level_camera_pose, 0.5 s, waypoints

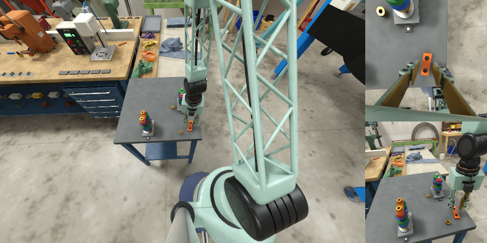R 56 734 433, 0 100 0, 99 0 -14, 44. Camera 794, 0 86 51, 100 0 0
R514684358500600500599500486044

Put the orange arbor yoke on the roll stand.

R514691358500600500599500486044
